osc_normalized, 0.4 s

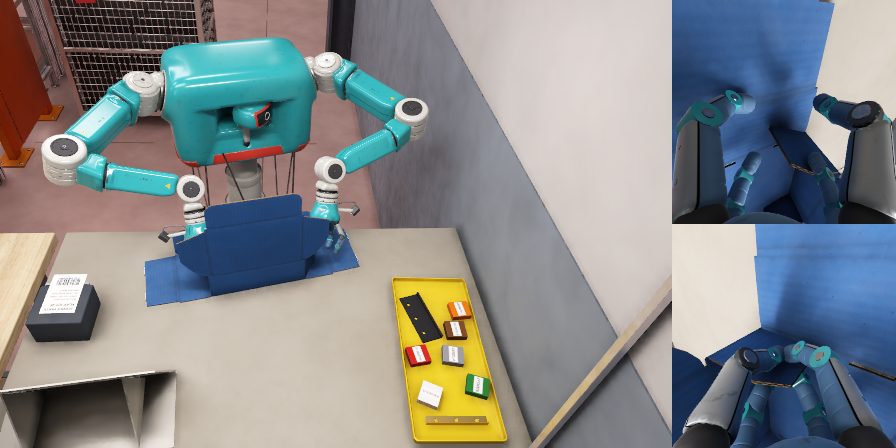R 497 -197 39, 57 1 -82, -56 73 -38, 0, tips 0 -6 123, 7 0 122, 0 8 123, -7 0 122. L 507 111 41, 49 -23 -84, 68 71 20, 72, tips 0 43 124, 42 0 123, 0 -42 123, -44 0 123. Base. Camera 1394 -240 1061, -66 29 -70, 34 94 7

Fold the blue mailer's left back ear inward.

[0.000, 0.000, 0.000, 0.000, 0.000, 0.000, 1.00, 0.000, 0.000, 0.000, 0.000, 0.000, 0.000, 0.000, 0.000, 0.000, 0.000, 0.000, 0.000, -0.065, -0.354, -0.009, -0.107, 0.261, -0.064, -0.14, 0.000, 0.000, 0.000, 0.000, 0.000, 0.000, 0.000, 0.000, 0.000, 0.000, 0.000, 0.000, 0.000, 0.000, 0.000]
